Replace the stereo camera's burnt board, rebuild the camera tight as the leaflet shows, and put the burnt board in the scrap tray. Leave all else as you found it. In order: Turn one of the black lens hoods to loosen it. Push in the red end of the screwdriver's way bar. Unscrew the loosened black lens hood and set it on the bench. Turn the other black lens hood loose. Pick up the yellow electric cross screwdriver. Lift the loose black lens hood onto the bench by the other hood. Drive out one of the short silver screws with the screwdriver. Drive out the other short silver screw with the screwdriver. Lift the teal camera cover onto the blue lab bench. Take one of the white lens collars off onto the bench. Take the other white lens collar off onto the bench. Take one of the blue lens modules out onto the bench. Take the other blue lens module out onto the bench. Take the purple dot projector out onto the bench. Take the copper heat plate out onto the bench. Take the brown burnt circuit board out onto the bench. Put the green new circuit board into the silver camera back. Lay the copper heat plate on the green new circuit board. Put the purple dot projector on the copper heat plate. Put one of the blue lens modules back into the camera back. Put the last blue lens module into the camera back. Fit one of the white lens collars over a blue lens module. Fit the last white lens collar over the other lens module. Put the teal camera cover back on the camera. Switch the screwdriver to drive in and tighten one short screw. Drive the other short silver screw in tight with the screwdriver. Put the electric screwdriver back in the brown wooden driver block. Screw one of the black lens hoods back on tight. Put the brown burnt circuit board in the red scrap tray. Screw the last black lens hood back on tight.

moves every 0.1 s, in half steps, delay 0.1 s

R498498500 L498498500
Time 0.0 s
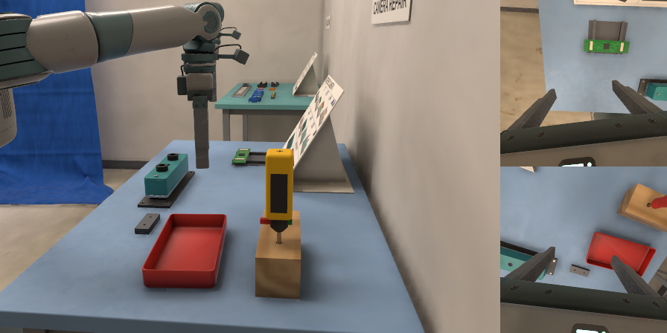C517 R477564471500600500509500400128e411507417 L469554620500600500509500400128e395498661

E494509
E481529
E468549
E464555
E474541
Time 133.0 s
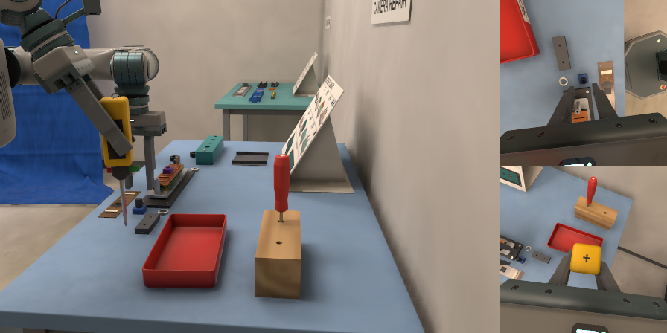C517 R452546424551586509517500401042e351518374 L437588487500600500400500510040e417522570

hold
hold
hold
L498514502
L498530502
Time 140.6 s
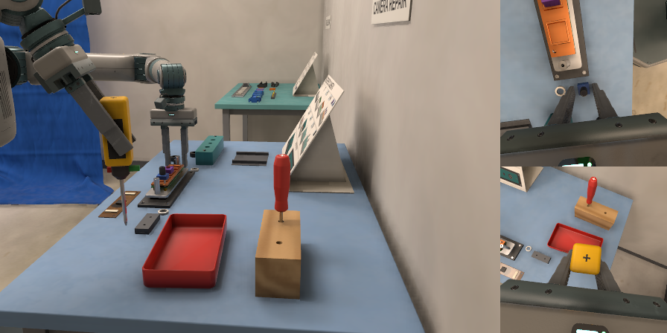C517 R452546424551586509517500401042e351518374 L445599567500600500400500510040e409531645

L498502502
hold
L498498500500500500460
L498498500
hold
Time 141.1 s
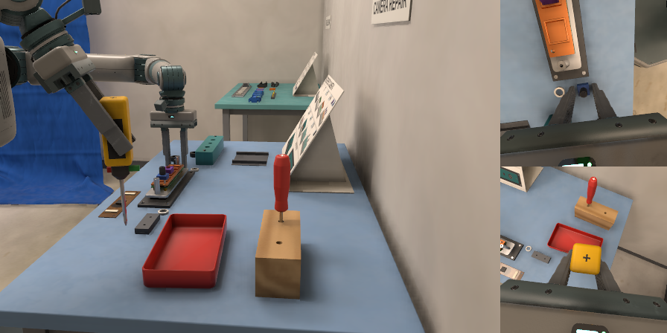C517 R452546424551586509517500401042e351518374 L445600568500600500400500510025e409532645

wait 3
L498480502
L500458498
L501424484
L501402461
L505400430e530442433
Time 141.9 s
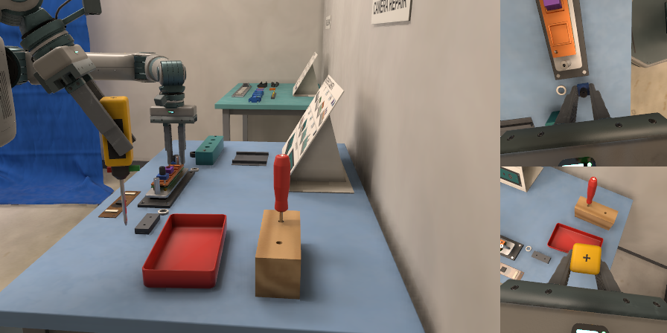C517 R452546424551586509517500401042e351518374 L445595567500600500400500510025e410529644

L508416403e536446410
L511460384
L510502382
L508526403
L505530430
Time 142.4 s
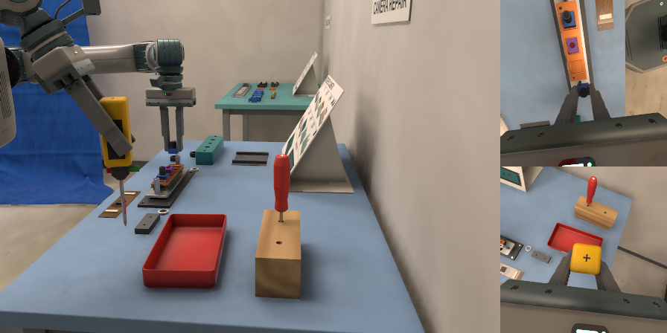C517 R452546424551586509517500401042e351518374 L447582548499600501400499510025e416520627

L503520461
hold
L499502494
hold
hold
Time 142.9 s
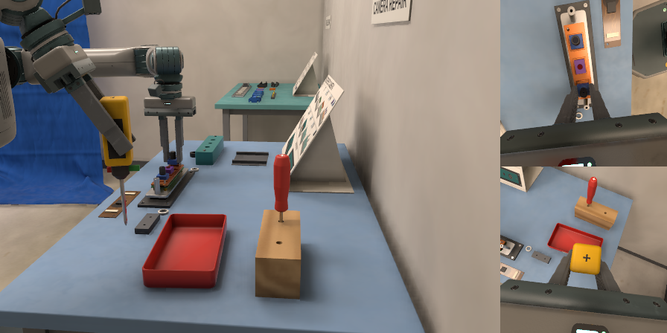C517 R452546424551586509517500401042e351518374 L448586539500600500400500510025e418523619

hold
L498504500
L498510502
L498516502
L496516503
L496512503
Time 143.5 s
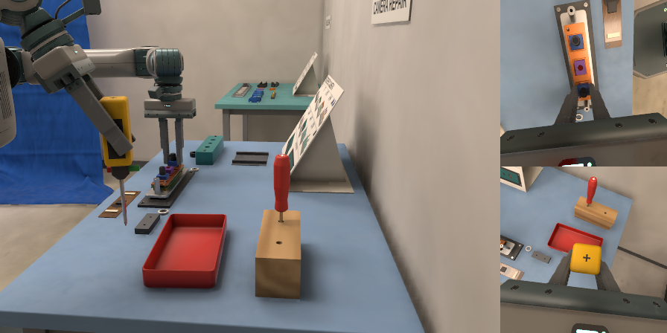C517 R452546424551586509517500401042e351518374 L448587539500600500400500510025e419524619

hold
hold
hold
L498500500500500500515
hold
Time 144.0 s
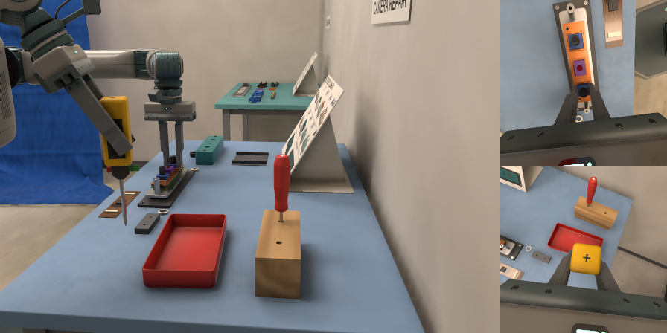C517 R452546424551586509517500401042e351518374 L448589539500600500400500510025e418525619

L498498500
hold
L498488502
L498472502
L498448502
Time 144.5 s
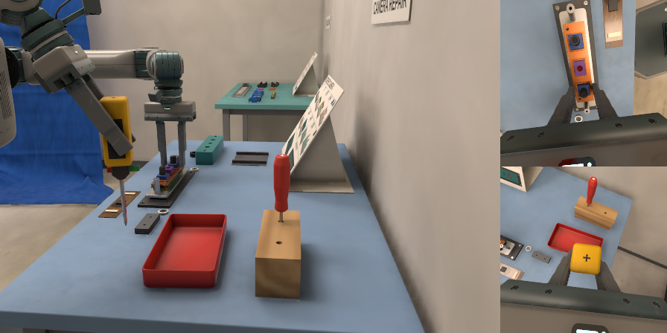C517 R452546424551586509517500401042e351518374 L448589539500600500400500510040e419525619

L498422500
L498418488e502450479
L498432468e505454460
L500458437
L502480404
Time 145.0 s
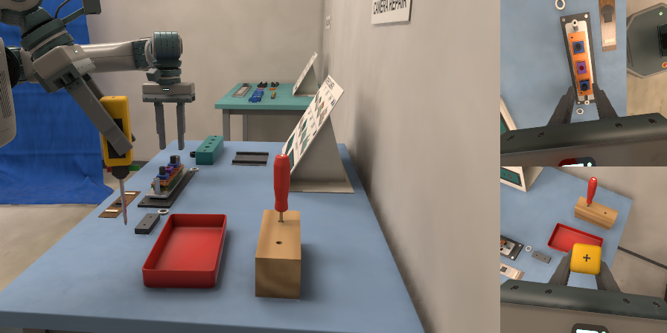C517 R452546424551586509517500401042e351518374 L448575536500600500400500510040e419517617

L504492381
L503496367
L503504365
L503518367
L504540373e486520370
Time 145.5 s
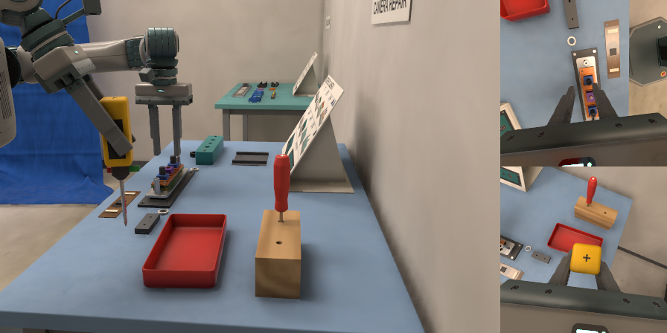C517 R452546424551586509517500401042e351518374 L449574512499600501400499510040e420515594

L504564383e482534375
L505580395e478544386
L503588408e475550399
L501580431
L500562455
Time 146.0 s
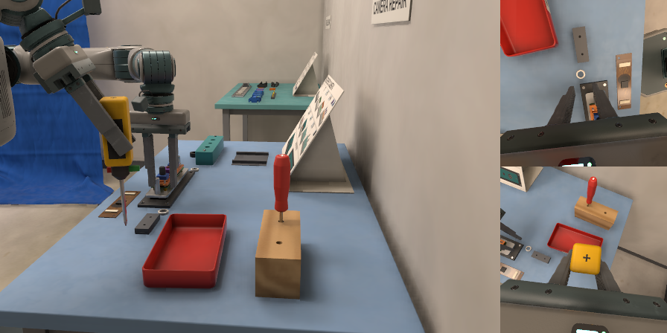C517 R452546424551586509517500401042e351517374 L450588489499600501400499510040e417521569

L500538478
hold
L500506500
hold
hold
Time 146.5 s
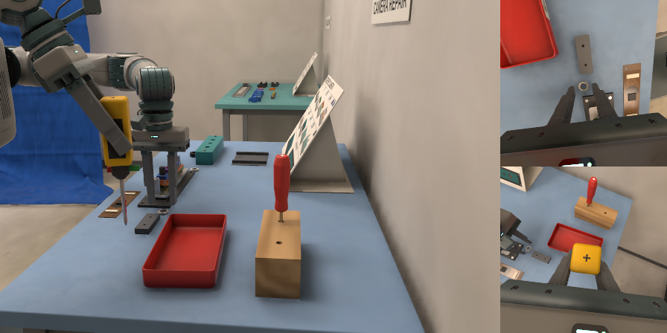C517 R452546424551586509517500401042e351518374 L451595485500600500400500510040e415526562

hold
L496512503
L496524503
L496532503
L496528503
hold
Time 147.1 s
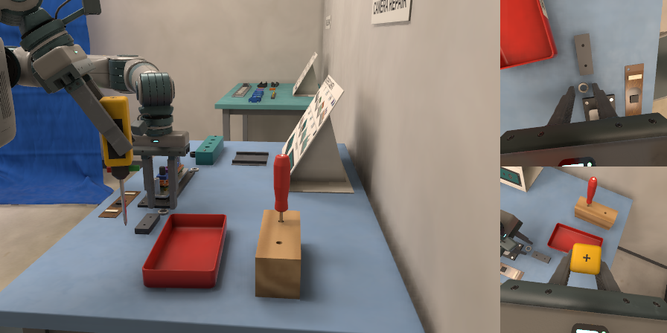C517 R452546424551586509517500401042e351518374 L451598485500600500400500510040e415528563

L498506500
hold
L498498500500500498460
hold
L496498503
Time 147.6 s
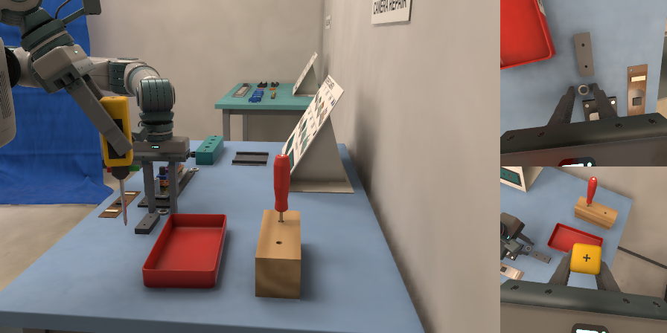C517 R452546424551586509517500401042e351518374 L451601485500600500400500510038e415530562

hold
hold
hold
L497480505
L498460509
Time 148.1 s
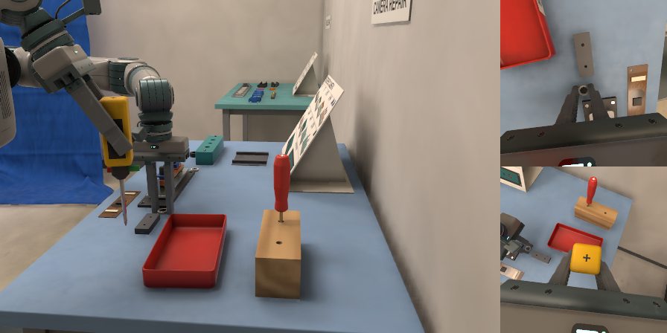C517 R452546424551586509517500401042e351518374 L451601485500600500400500510023e415530563

L493428528
L489406551
L484400578e520440584
L480410599
L477436614
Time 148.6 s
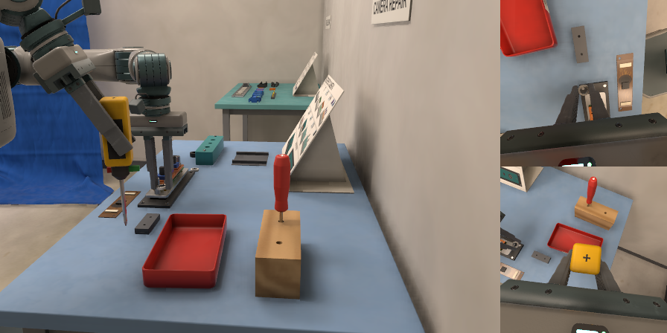C517 R452546424551586509517500401042e351518374 L449586493501600500400501510023e418523571

L475460617
L478480600501500504500
L482492575
L488498543
hold
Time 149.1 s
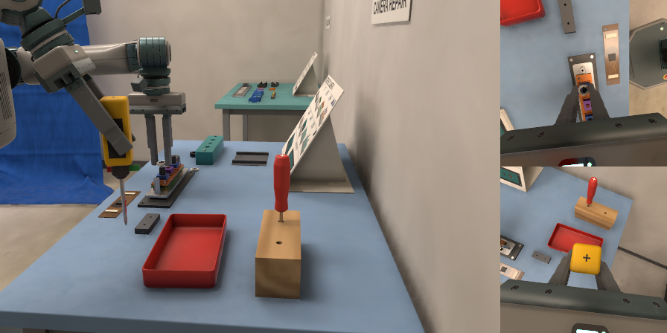C517 R452546424551586509517500401042e351518374 L446579512500600500400500510023e420518593

L496498509
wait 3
L498498502
L498500502
L498506502
L498514502
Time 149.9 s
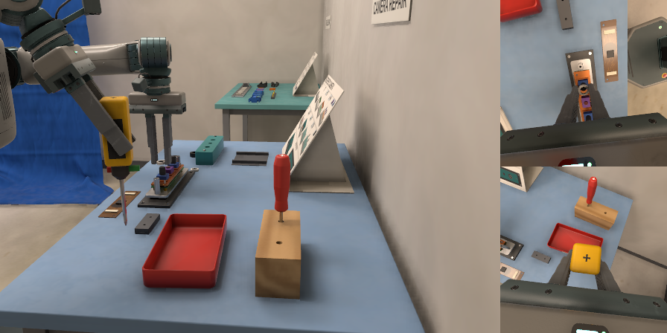C517 R452546424551586509517500401042e351518374 L445580514500600500400500510023e420518595

L498526502
L498534502
L498534500
L498526500
hold
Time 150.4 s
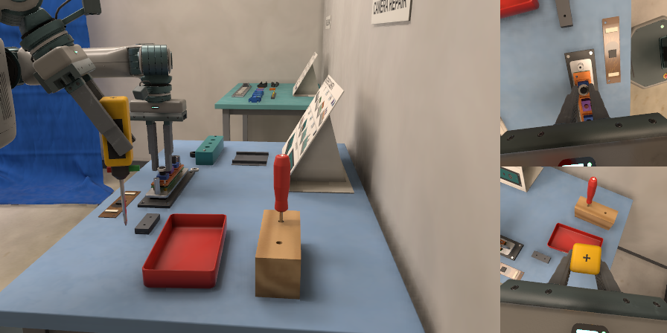C517 R452546424551586509517500401042e351518374 L446585514500600500400500510023e421522595

L498504502
L496500503
hold
hold
hold
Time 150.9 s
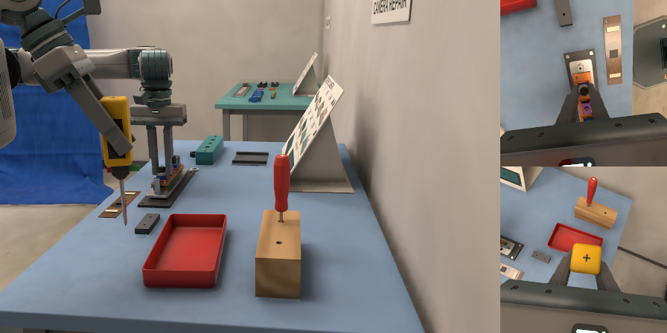C517 R452546424551586509517500401042e351518374 L446587514500600500400500510023e421523596

L498498502500500500517
hold
hold
hold
L496488501
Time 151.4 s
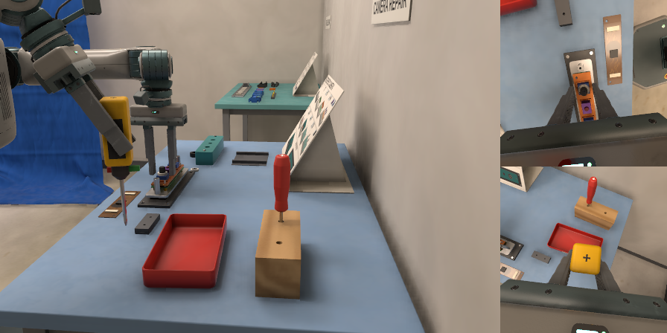C517 R452546424551586509517500401042e351518374 L446587514500600500400500510040e421523596

L496470501
L499452504e499470496
L500442510e498462502
L506448531
L512466565
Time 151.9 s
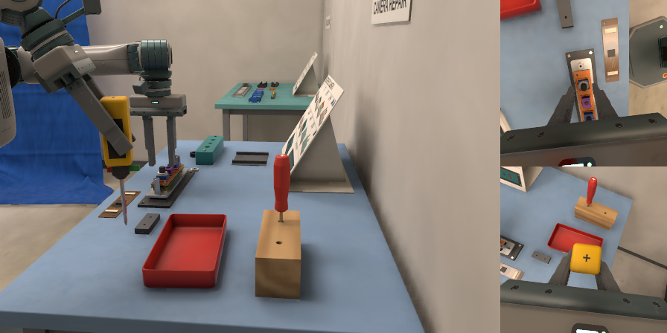C517 R452546424551586509517500401042e351518374 L446580515500600500400500510040e421519596

L523482599
L530494627
L533500640
L533502644e480506618
L533514642e478510608
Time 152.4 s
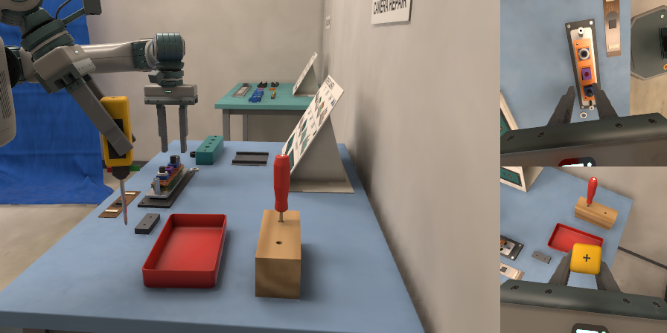C517 R452546424551586509517500401042e351518374 L451577536500600500400500510040e419518612

L532538636e475524603
L528562625e476540588
L525582611e474548578
L516582586
L511568557
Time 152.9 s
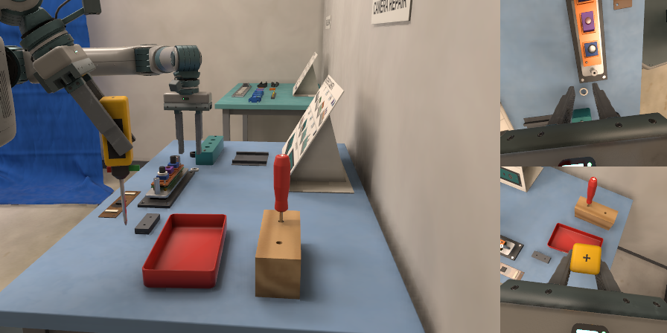C517 R452546424551586509517500401042e351518374 L458587561500600500400500510040e415523633

L504544532
L501522514
hold
hold
hold
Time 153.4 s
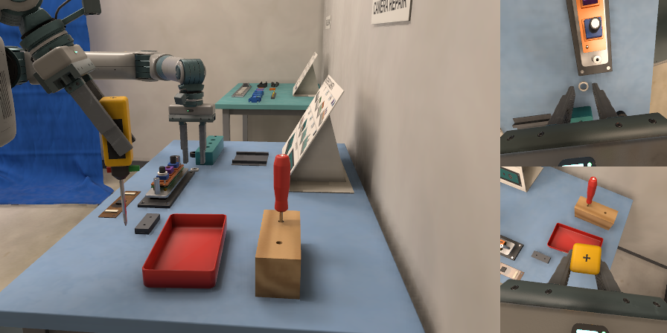C517 R452546424551586509517500401042e351518374 L459595566500600500400500510040e413528638

L498512502
L498524502
L498532502
L498528500
hold
L498508500
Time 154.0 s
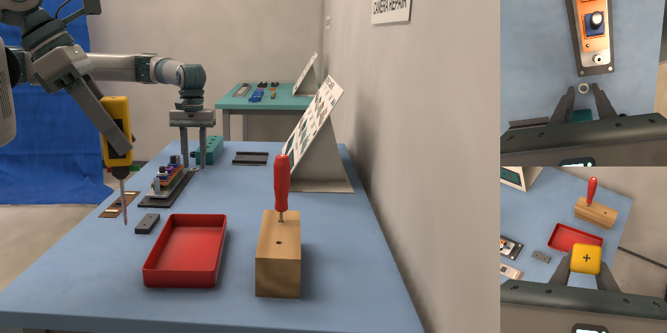C517 R452546424551586509517500401042e351518374 L459599566500600500400500510040e413531638

hold
hold
L498498502500500498460
hold
hold
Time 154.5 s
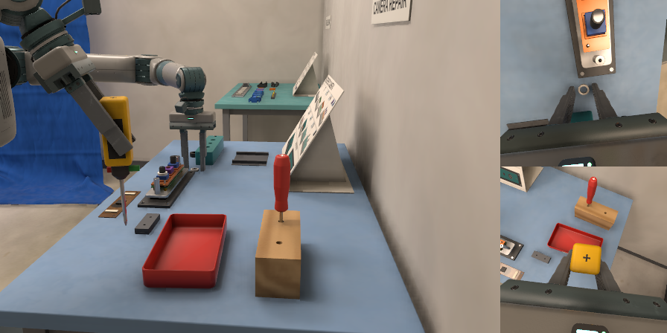C517 R452546424551586509517500401042e351518374 L459601566500600500400500510025e413531638

hold
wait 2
L496480499
L495460495
L488428478
L480408457
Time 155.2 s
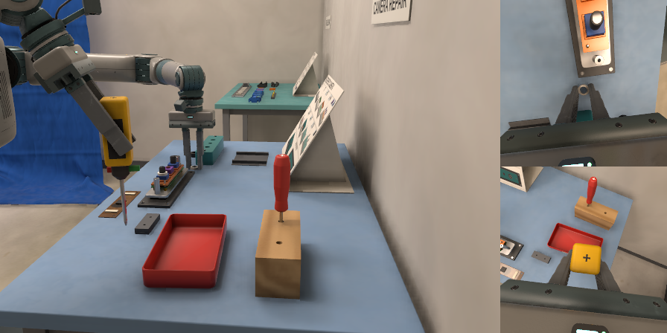C517 R452546424551586509517500401042e351518374 L459597566501600500400501510023e413529638

L469402431
L461410410e522448435
L456438396e524460422
L455462392
L463482411
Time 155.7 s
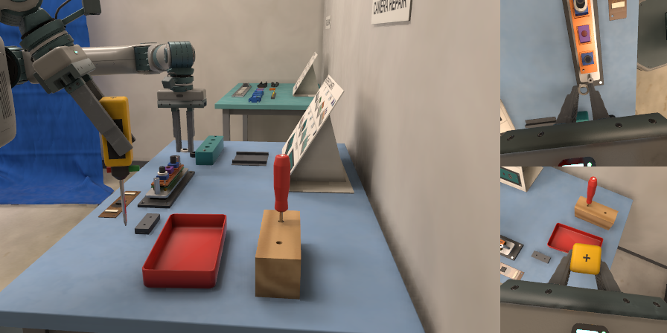C517 R452546424551586509517500401042e351518374 L453582552501600500400501510023e416521629

L469492435
L481496465
L489498484
L495498495
hold
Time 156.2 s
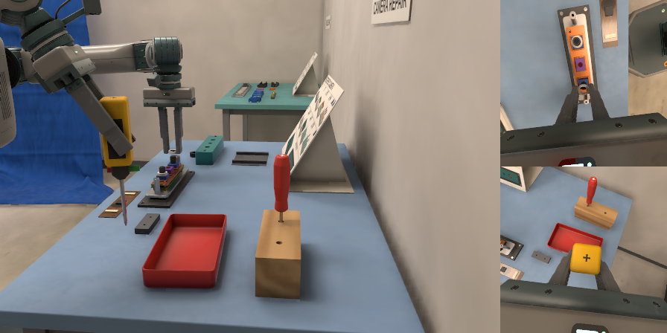C517 R452546424551586509517500401042e351518374 L448580539500600500400500510023e418519619

hold
hold
L498506502
L498514502
L498526502
L498534502
